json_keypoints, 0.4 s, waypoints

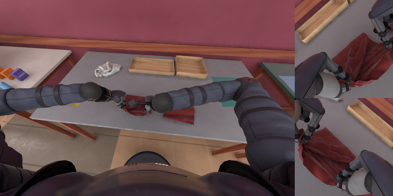R 387 0 93, -13 14 -98, 99 10 -11, 0, tips 14 38 126, 24 48 125, 6 51 126, -10 42 60, -22 40 55. L 418 140 92, -16 -9 -98, -91 41 11, 0, tips 14 -37 125, 24 -47 125, 6 -52 125, -10 -43 56, -22 -42 51. Base. Head 0 54. Camera 123 0 584, 58 0 -81, 0 -100 0
{"right": {"points": [402.6, -16.3, 210.5, 377.4, -0.5, 93.8, 397.2, 1.5, 91.5], "thumb": [13.9, 37.7, 125.5], "index": [24.0, 47.7, 124.8], "middle": [5.9, 50.6, 125.7], "ring": [-9.6, 41.7, 60.3], "little": [-21.6, 40.4, 54.6]}, "left": {"points": [438.1, 151.3, 210.1, 409.3, 144.2, 93.4, 427.4, 136.0, 91.2], "thumb": [13.9, -36.6, 125.5], "index": [24.1, -47.5, 124.8], "middle": [6.1, -51.6, 125.1], "ring": [-10.1, -43.3, 55.6], "little": [-21.9, -41.9, 51.0]}, "base": [0.0, 0.0, 0.000], "head": [-0.001, 0.950]}

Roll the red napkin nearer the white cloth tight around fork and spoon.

{"right": {"points": [422.6, -19.3, 240.3, 395.6, -3.4, 124.0, 415.4, -1.4, 121.5], "thumb": [15.3, 48.3, 122.4], "index": [22.7, 43.6, 123.2], "middle": [5.8, 47.1, 123.9], "ring": [-9.7, 41.5, 59.8], "little": [-20.9, 40.1, 53.9]}, "left": {"points": [457.5, 148.4, 240.1, 426.9, 141.2, 123.8, 445.0, 133.0, 121.3], "thumb": [16.4, -52.0, 120.5], "index": [22.5, -42.8, 123.2], "middle": [5.6, -47.3, 123.2], "ring": [-10.0, -43.0, 55.7], "little": [-21.5, -41.9, 51.0]}}
